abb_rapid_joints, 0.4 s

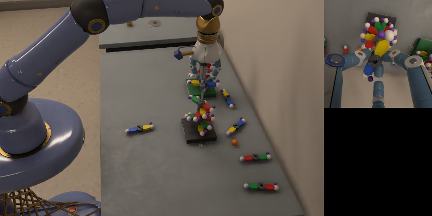R joints 1 45 19 62 -17 77 -52, 633 76 1013, 0 -6 -100, 35 93 -6, 18, tips 0 -22 146, 12 7 145, -13 9 145. Torso joints 535. Base. Camera 380 -711 1675, 11 72 -69, 99 -15 0
MoveAbsJ [0.6,44.7,18.9,61.5,-17.1,76.9,-52.0], vmax, fine, tool0;
g_MoveTo 18.4;
Set_thumb [0.0,-21.7,146.2];
Set_index [11.6,7.4,144.9];
Set_middle [-13.2,9.2,145.0];
Set_torso [534.5];
Set_base [0.0,0.0,0.0];

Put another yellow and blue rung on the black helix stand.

MoveAbsJ [1.2,44.4,19.1,63.0,-16.5,75.0,-51.7], vmax, fine, tool0;
g_MoveTo 3.3;
Set_thumb [0.0,-11.1,141.4];
Set_index [9.6,0.3,142.6];
Set_middle [-13.7,4.1,144.0];
Set_base [0.0,0.1,0.0];
